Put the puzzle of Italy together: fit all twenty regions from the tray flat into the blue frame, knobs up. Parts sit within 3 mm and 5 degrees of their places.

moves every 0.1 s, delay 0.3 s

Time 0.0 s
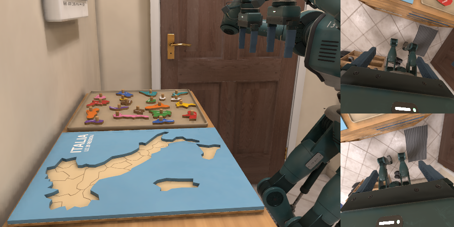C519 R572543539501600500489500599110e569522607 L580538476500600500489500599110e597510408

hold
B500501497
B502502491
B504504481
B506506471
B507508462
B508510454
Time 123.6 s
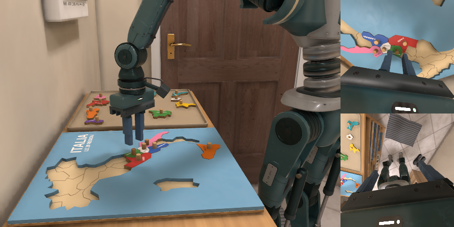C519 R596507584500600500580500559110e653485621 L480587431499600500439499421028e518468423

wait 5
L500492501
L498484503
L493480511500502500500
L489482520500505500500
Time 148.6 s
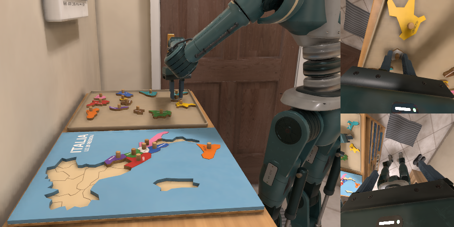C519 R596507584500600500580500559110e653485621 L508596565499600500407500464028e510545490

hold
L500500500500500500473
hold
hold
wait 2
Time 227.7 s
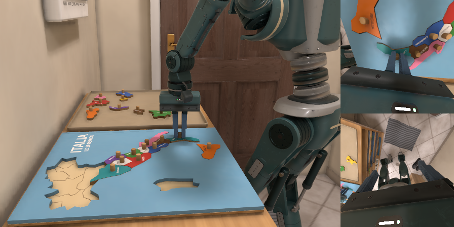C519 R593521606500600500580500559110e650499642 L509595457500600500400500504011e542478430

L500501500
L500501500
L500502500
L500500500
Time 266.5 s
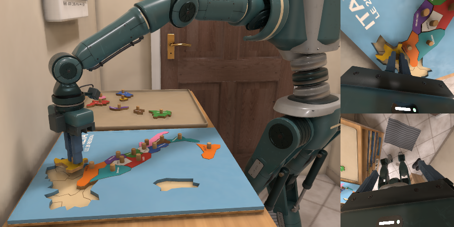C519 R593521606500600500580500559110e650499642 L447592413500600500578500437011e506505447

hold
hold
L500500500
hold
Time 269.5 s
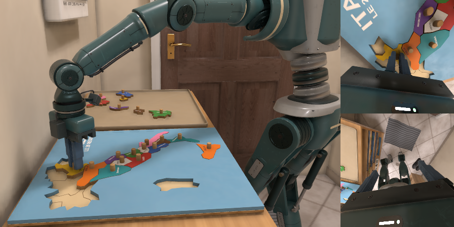C519 R593521606500600500580500559110e650499642 L447595413500600500578500437011e505508448

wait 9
L500500500500500500515
L500500500500500500508
hold
hold
hold
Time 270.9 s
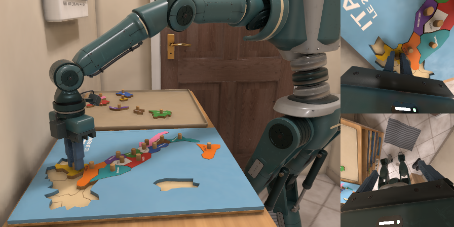C519 R593521606500600500580500559110e650499642 L447595413500600500578500437020e505508448

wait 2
L500497500
L500494500
L500491501
L500489501500500500504
L501487500
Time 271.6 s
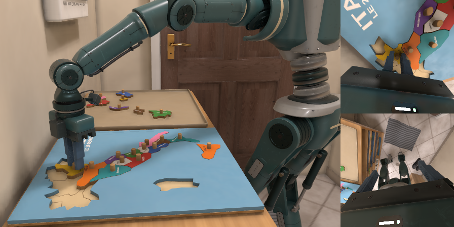C519 R593521606500600500580500559110e650499642 L447594413500600500578500437019e505507448

L501487500500500500508
L500490499
L500493500
hold
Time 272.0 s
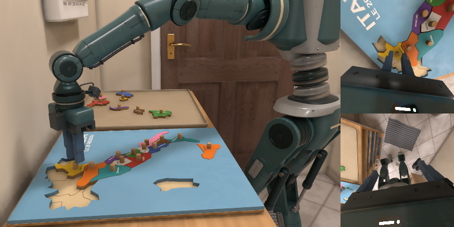C519 R593521606500600500580500559110e650499642 L447589413500600500578500437027e507502446

L500499500
hold
hold
hold
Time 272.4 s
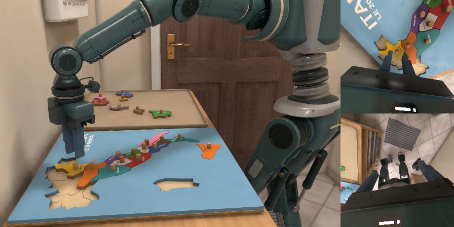C519 R593521606500600500580500559110e650499642 L447587413500600500578500437027e508501445

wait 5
L500492500
L501485503
L504482512
L507483525501500500500
L508486536502499499500
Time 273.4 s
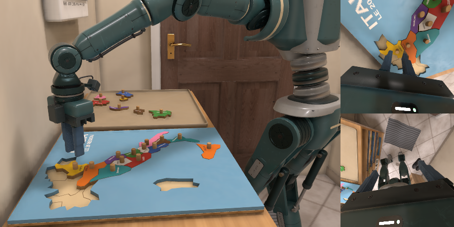C519 R593521606500600500580500559110e650499642 L447584414500600500578500437027e509499444

L509491542502498498500
L509497545503498498500
L509499545504498497500
L510500546504498497500
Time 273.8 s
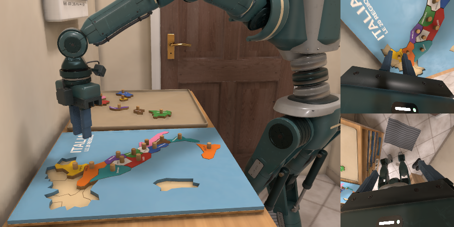C519 R593521606500600500580500559110e650499642 L450579427501600502579500438027e514487443

L510500547504497497500
L510500547504497497500e501496501
L510500546505498497500
L510500546505498497500
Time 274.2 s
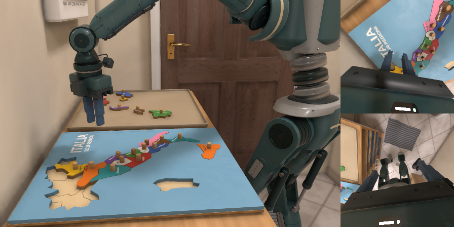C519 R593521606500600500580500559110e650499642 L454578447505600507581500441027e515482444

L511500544504497497500
L511501546504497497500
L510501547504498497500
L509502546504498497500
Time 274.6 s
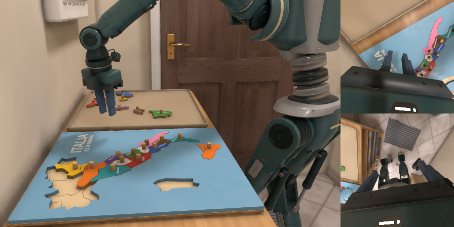C519 R593520606500600500580500559110e650499642 L458578464508599512582501443027e515481445

L510503544505498497500
L510503544505497497500
L510503544504497498500
L510504545504498498500
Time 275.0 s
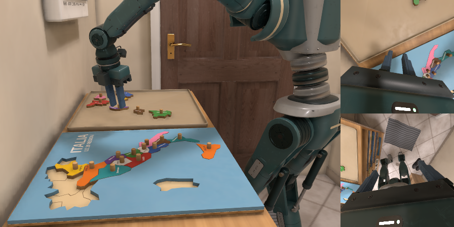C519 R593521606500600500580500559110e650499642 L463579485512597519585500447027e511482447

L510505547505498498500
L510505547505498497500
L510504546504497498500
L509504542503498498500
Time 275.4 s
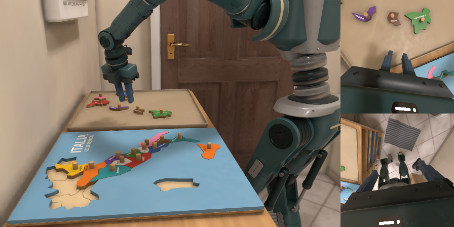C519 R593521606500600500580500559110e650499642 L467581505514596525587500450027e507487450

L508505538502499499500
L506508529
L504509521
L502508510
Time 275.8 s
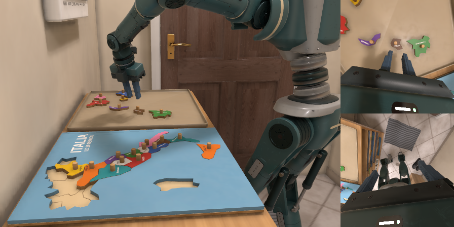C519 R593521606500600500580500559110e650499642 L470583523516594530588500452027e502497453

L501507503
L500505499
L501504499
hold
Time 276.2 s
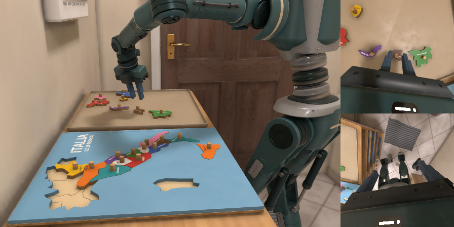C519 R593521606500600500580500559110e650499642 L472586528516594530588500452027e501503454

hold
hold
hold
hold
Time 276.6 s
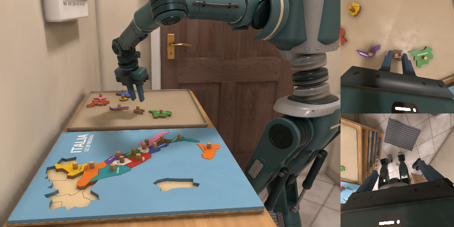C519 R593521606500600500580500559110e650499642 L472587528516594530588500452027e501504454

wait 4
L499501500
L499503500
L500504500
L500505500
L500505500
L500506500
L500506500
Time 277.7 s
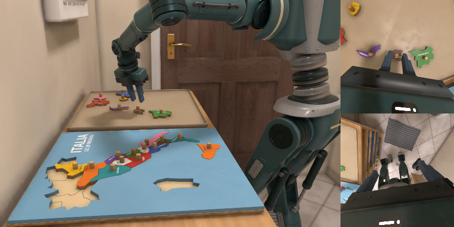C519 R593521606500600500580500559110e650499642 L472588528516594530588500452027e500505454

L500506500
L500506499
L500506499
L500506500
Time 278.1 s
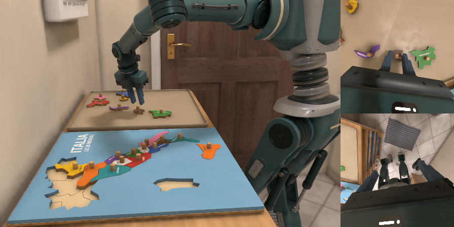C519 R593521606500600500580500559110e650499642 L472591528516594530588500452027e500507454

L500506501
L500505500
L500504500
L501503500
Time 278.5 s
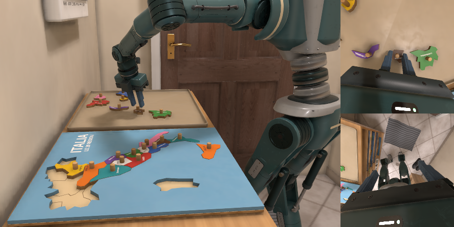C519 R593521606500600500580500559110e650499642 L472593528516594530588500452027e500508455

hold
hold
hold
L500500500500500500474
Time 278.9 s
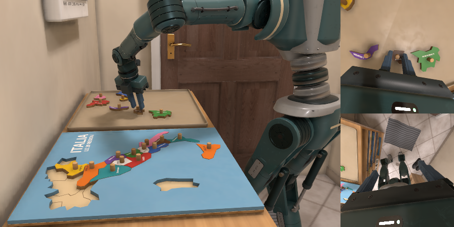C519 R593521606500600500580500559110e650499642 L472595528516594530588500452027e500509455

hold
hold
hold
hold
hold
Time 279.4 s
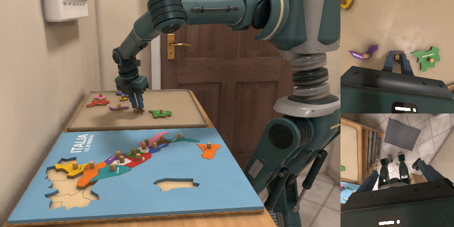C519 R593521606500600500580500559110e650499642 L472595528516594530588500452012e500509455

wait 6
L500492499
L500483497
L498473491
L496470483e508470492
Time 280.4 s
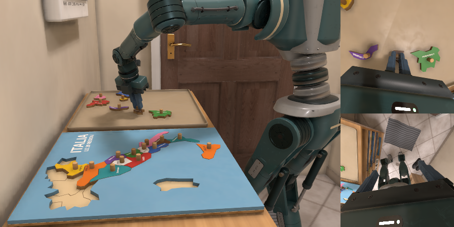C519 R593521606500600500580500559110e650499642 L472595528516594530588500452011e500509455

L492475476500496499500e510469492
L489483473500491499500
L489490473500486500500
L490492476500483500500
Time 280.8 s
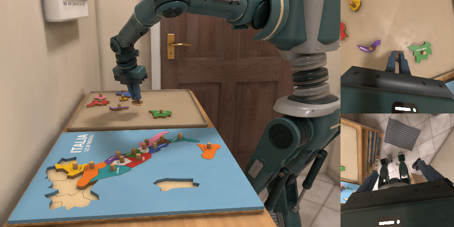C519 R593520606500600500580500559110e650499642 L470583521515594531589500454011e503496452

L491494476500482500500
L491495476500482500500
L490496476500482500500
L490496477500482500500
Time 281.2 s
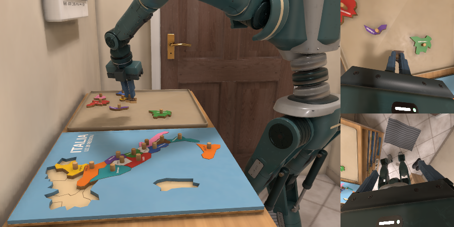C519 R593521606500600500580500559110e650499642 L466579511509594533597500476011e508486450

L490497477500482500500
L490497476500482500500
L490497475500482500500
L491498475500482500500
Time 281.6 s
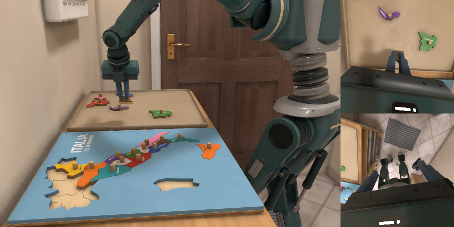C519 R593521606500600500580500559110e650499642 L462577501499594535600500502011e512480448

L492499476500482500500
L491498476499482500500
L490499476499482500500
L490499475500482500500
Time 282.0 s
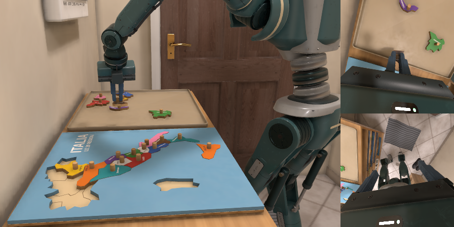C519 R593521606500600500580500559110e650499642 L458577490490594534596500529011e515476447

L491500476500483500500e505498496
L491499475500482500500e505497497
L491499475500482500500
L491499474500482500500
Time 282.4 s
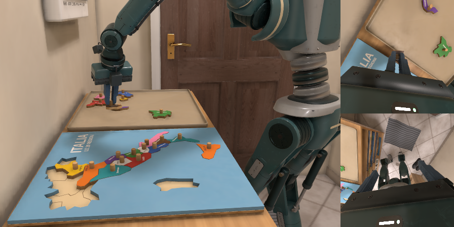C519 R593520606500600500580500559110e650499642 L454576480482594530585500552011e517474447

L492500475500482500500
L493501474499482500500
L492501475499482501500
L491501475500482500500
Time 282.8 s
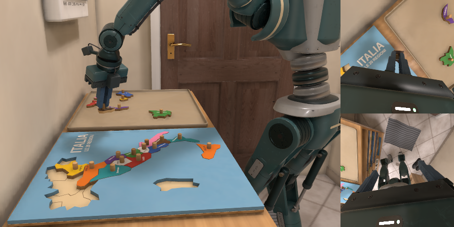C519 R593521606500600500580500559110e650499642 L451576470476594525571500571011e518473447

L491500475500482500500
L492500475500482500500
L493501473500482500500
L492501472500483500500
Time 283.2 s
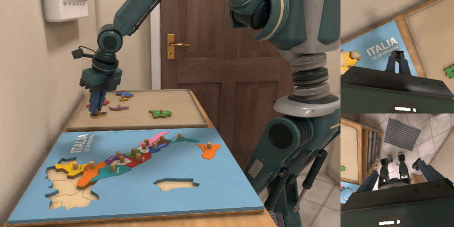C519 R593521606500600500580500559110e650499642 L447576458470594516547500588011e517471449

L490502467500487500500
L488503461500492500500
L487505458
L487508457
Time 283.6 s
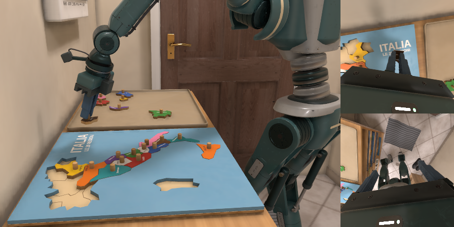C519 R593521606500600500580500559110e650499642 L443577446467594509524500597011e515473449

L488512460e496531488
L489515466e494532492
L493517477e493526497
L496517488e494518500
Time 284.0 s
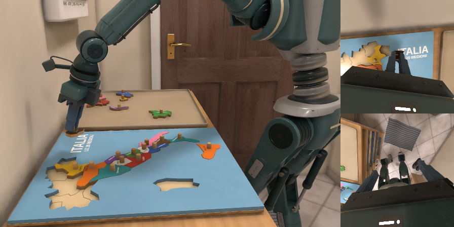C519 R593520606500600500580500559110e650499642 L438580428466594508522499598011e514484444

L499513495e496511500
L499508499
L500506500
L500505500
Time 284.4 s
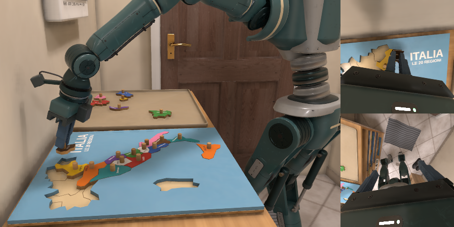C519 R593520606500600500580500559110e650499642 L436586422466594508522499598011e512493443

L500505500
L500503499
L500502500
hold
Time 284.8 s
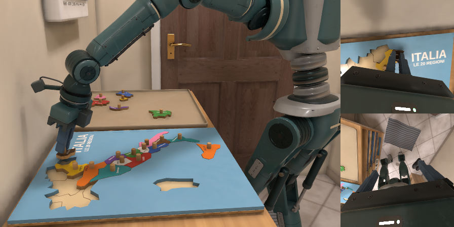C519 R593521606500600500580500559110e650499642 L436589422466594508522500598011e511494443

hold
hold
hold
hold
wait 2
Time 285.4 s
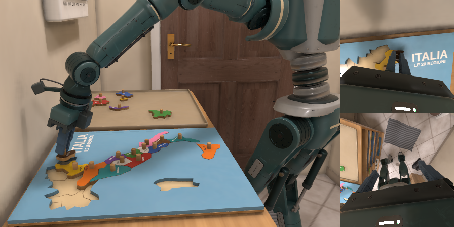C519 R593521606500600500580500559110e650499642 L436589422466594508522500598011e511495443

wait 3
L500502499
L500503499
L499503500500499500500
L499503500
hold
L500502499
L500502499
